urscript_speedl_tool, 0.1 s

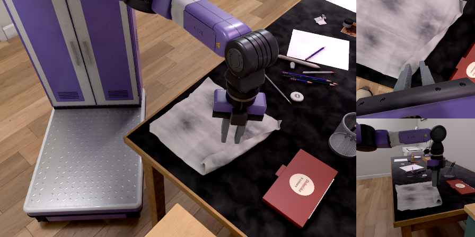R 140 604 446, 0 100 0, 99 0 -10, 22. Camera 1436, 1 77 64, 100 -1 0

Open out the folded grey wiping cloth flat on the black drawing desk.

speedl(in_tool([-0.053, -0.063, 0.012, 0.03, -0.01, 0.71]), a=5)
rq_move(204)
